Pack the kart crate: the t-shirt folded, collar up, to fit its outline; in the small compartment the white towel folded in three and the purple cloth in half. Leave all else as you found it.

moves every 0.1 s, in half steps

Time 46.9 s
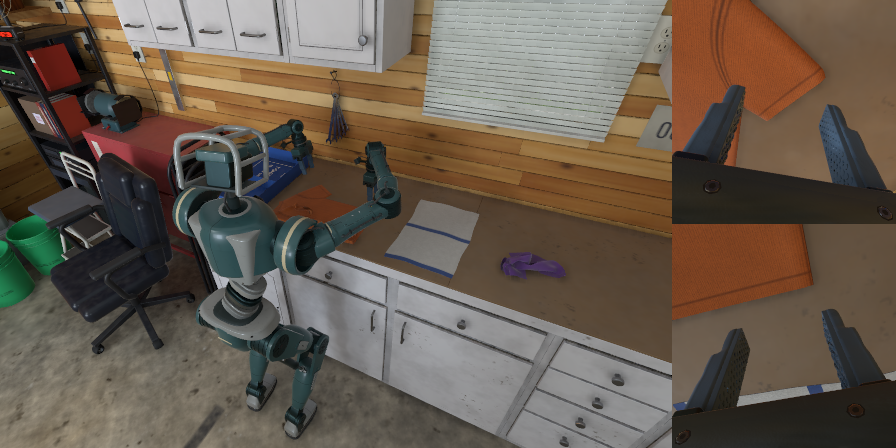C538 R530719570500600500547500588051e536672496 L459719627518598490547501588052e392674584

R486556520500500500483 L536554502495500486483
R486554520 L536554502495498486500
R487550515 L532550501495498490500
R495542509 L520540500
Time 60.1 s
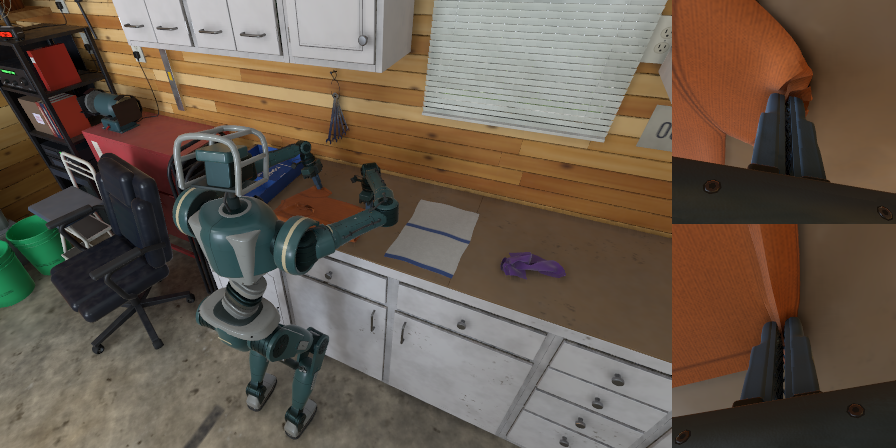C538 R527743574501600502547497588004e535684499 L470741624527595487547498588002e397688583

R500492498506500495500 L492468485506498497500
R500488496508500495500 L492466483506498497500
R500484496510500495500 L488464479506500499500
R498484496510500495500 L487464475508500499500
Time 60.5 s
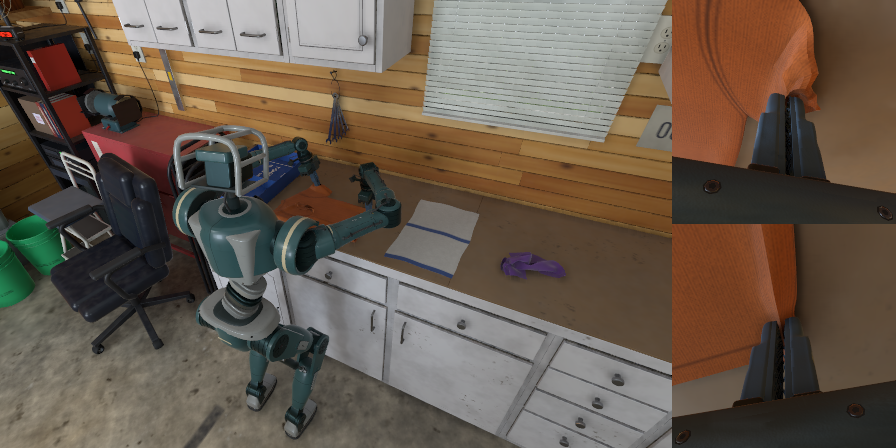C538 R527740573505600508547491588004e537683496 L468733620529596493546493588002e387685586

R497486494510500495500 L487462473508500497500
R495486492510500495500 L485464471508500497500
R495484490510500495500 L483466468508500499500e460474506
R495486490510500495500 L480468464508500499500
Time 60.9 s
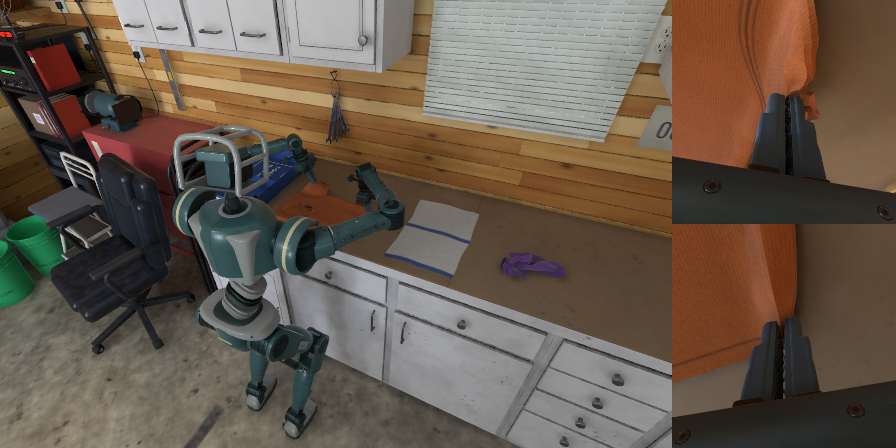C538 R526737572508598515547483587004e539682491 L464726614530595499546486588002e378680588

R497488488512500495500 L480470462508500499500
R495488488512500495500 L480474462508500497500
R493490487512500495500 L480480460510498497500
R493492487510500495500 L478486458510498499500
